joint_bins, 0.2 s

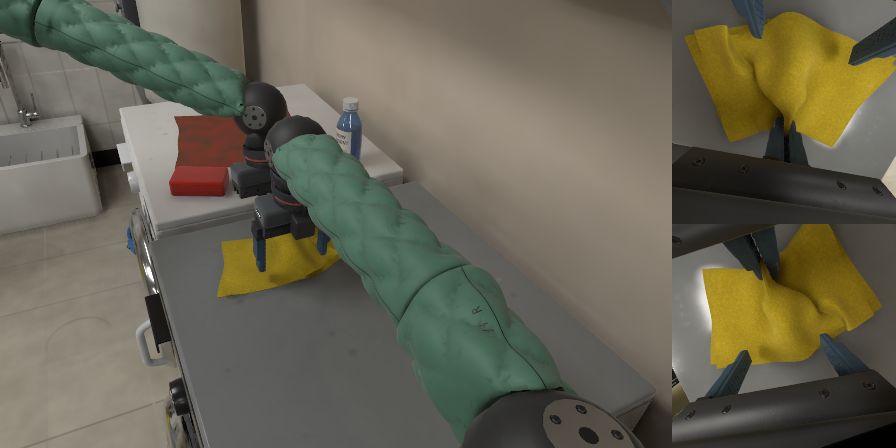R joints 83 -9 -90 81 83 -82 0, 635 417 39, 0 14 -99, 100 1 0, 96. L joints -43 107 26 113 101 -64 -59, 636 519 31, 1 -14 -99, -100 -3 0, 4. Torso joints 621. Camera 409 -194 560, 36 73 -58, 90 -43 3

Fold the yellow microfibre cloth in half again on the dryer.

128 124 129 122 129 127 120 186 131 124 126 126 127 125 127 0 128
